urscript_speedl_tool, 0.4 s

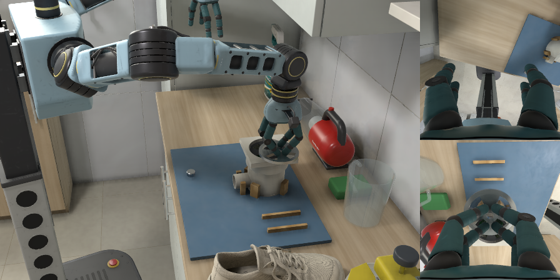R 168 604 941, 0 100 -1, -99 0 -17, 3, tips 18 -9 129, 19 10 130, -19 10 129, -19 -9 129. L -15 444 1361, 0 100 0, 43 0 -90, 112, tips 19 66 131, 19 -66 131, -19 -66 131, -19 66 131. Camera 790, 0 53 85, 100 0 0

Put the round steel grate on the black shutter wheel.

speedl(in_tool([-0.132, 0.005, 0.038, 0.00, 0.00, 0.00]), a=5) # right
rq_move(255) # right
set_thumb([0.000, 0.000, 0.000]) # right
set_index([0.000, 0.000, 0.000]) # right
set_middle([0.000, 0.000, 0.000]) # right
set_ring([0.000, 0.000, 0.000]) # right
speedl(in_tool([0.000, 0.000, 0.000, 0.00, 0.00, 0.00]), a=5) # left
rq_move(0) # left
set_thumb([0.000, 0.000, 0.000]) # left
set_index([0.000, 0.000, 0.000]) # left
set_middle([0.000, 0.000, 0.000]) # left
set_ring([0.000, 0.000, 0.000]) # left
